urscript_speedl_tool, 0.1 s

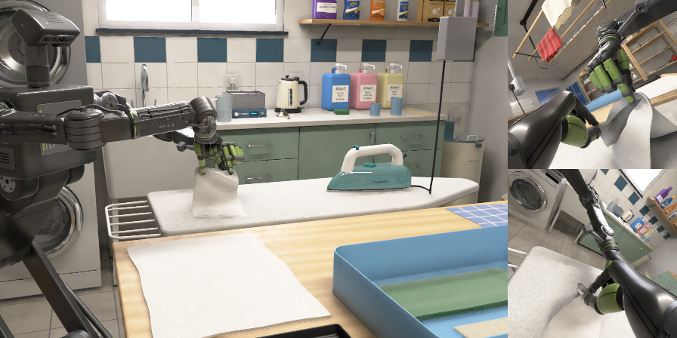R -145 357 1449, 1 99 11, 2 -11 99, 0, tips 15 37 125, 17 50 125, 7 45 63, -10 43 56, -22 42 51. L -66 376 1491, 33 63 -70, -42 76 49, 0, tips 15 -34 125, 17 -49 125, 6 -44 74, -10 -40 66, -21 -39 60. Camera 462, 0 24 97, 100 -1 0

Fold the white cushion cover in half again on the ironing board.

speedl(in_tool([0.000, 0.000, 0.000, 0.00, 0.00, 0.00]), a=5) # right
rq_move(255) # right
set_thumb([0.000, 0.000, 0.000]) # right
set_index([0.000, 0.000, 0.000]) # right
set_middle([0.000, 0.000, 0.000]) # right
set_ring([0.000, 0.000, 0.000]) # right
set_little([0.000, 0.000, 0.000]) # right
speedl(in_tool([0.000, 0.007, -0.004, 0.00, 0.00, 0.00]), a=5) # left
rq_move(255) # left
set_thumb([0.008, -0.046, -0.013]) # left
set_index([0.010, 0.039, -0.018]) # left
set_middle([0.000, 0.000, 0.000]) # left
set_ring([0.000, 0.000, 0.000]) # left
set_little([0.000, 0.000, 0.000]) # left
